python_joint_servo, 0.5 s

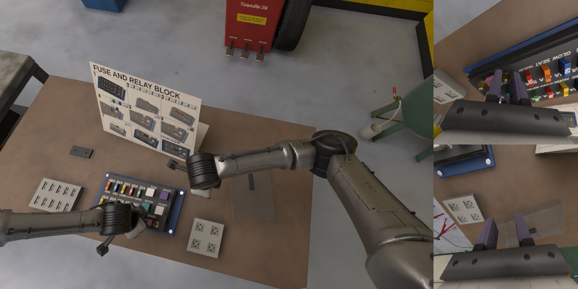R joints 50 19 -86 114 52 -95 25, 338 0 1004, 0 0 -100, 91 -41 0, 35. L joints 71 49 -131 124 41 -56 -144, 278 243 919, 0 0 -100, 86 51 0, 18. Torso joints 537. Base. Head -11 69. Camera 215 -11 1660, 36 -7 -93, -20 -98 0
right.servo_j([0.881, 0.332, -1.508, 1.983, 0.907, -1.666, 0.444])
right.gripper.move(0.035)
left.servo_j([1.241, 0.861, -2.291, 2.167, 0.717, -0.984, -2.520])
left.gripper.move(0.018)
torso.move(0.537)
base.move(0.000, 0.000, 0.000)
head.move(-0.197, 1.200)

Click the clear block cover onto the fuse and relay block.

left.servo_j([1.170, 0.894, -2.199, 2.168, 0.718, -1.029, -2.255])
left.gripper.move(0.020)
head.move(-0.198, 1.199)
